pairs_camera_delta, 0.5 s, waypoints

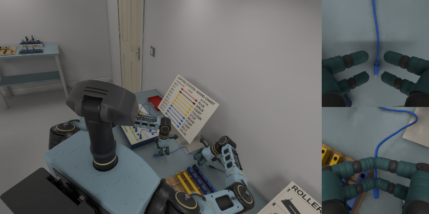R 203 308 991, -63 52 58, 53 -26 81, 0, tips 19 -5 109, 19 6 109, -19 6 109, -19 -6 108. L 4 278 1047, -9 81 58, 26 58 -77, 19, tips 19 18 107, 19 -17 107, -19 -17 107, -19 17 107. Base. Camera 862, 9 -81 -58

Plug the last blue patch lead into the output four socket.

R: position x=-1 y=+2 z=+0 rotation rx=-0.3 ry=+0.2 rz=-0.3 thumb thumb_x=+0 thumb_y=+7 thumb_z=-6 index index_x=+0 index_y=-11 index_z=-9 middle middle_x=+0 middle_y=-9 middle_z=-8 ring ring_x=+0 ring_y=+9 ring_z=-7 | L: position x=+0 y=+1 z=-1 rotation rx=+0.0 ry=-0.4 rz=-0.2 grip=+3 thumb thumb_x=+0 thumb_y=+1 thumb_z=+2 index index_x=+0 index_y=-2 index_z=+2 middle middle_x=+0 middle_y=-2 middle_z=+2 ring ring_x=+0 ring_y=+3 ring_z=+2 | base forward=+0 left=+0 turn_left=+0.0
